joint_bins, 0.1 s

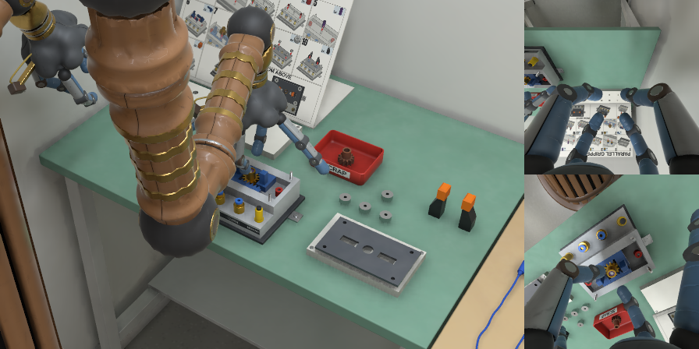R joints -33 7 4 97 0 -103 8, 522 8 107, 0 1 -100, 93 36 0, 37, tips 0 -28 178, 146 0 158, 0 28 179, -146 0 157. L joints 9 -37 3 144 3 -79 -48, 380 304 221, 46 6 -88, -72 61 -33, 50, tips 0 35 179, 35 0 179, 0 -35 179, -34 0 179. Torso joints 645. Base. Camera -348 -800 1102, 56 50 -66, 67 -74 0

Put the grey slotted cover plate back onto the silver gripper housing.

129 127 128 131 128 126 120 73 128 123 128 128 128 128 128 132 128 128 128 128 128 128 128 128 128 128 128 64 128 128 128 128 128 128 128 128 128 128 128 128 128 128 128 128
